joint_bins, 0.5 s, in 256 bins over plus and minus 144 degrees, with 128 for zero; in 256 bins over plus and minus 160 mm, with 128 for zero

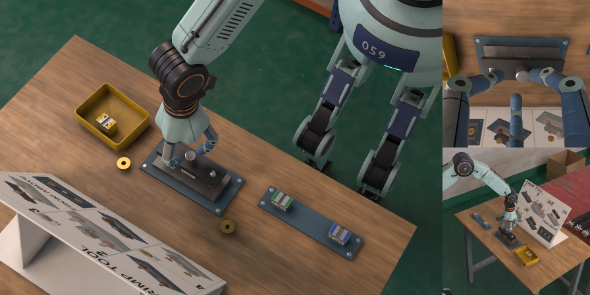R joints 21 43 87 4 43 -85, 510 -207 101, 0 0 -100, 49 87 0, 39, tips 0 -27 146, 24 14 147, -24 14 146. Torso joints 280. Base. Camera 996 180 1191, -42 -26 -87, -54 84 1

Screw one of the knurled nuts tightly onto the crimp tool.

133 138 107 128 139 104 74 128 126 128 128 128 128 127 128 128 128 128 128 128
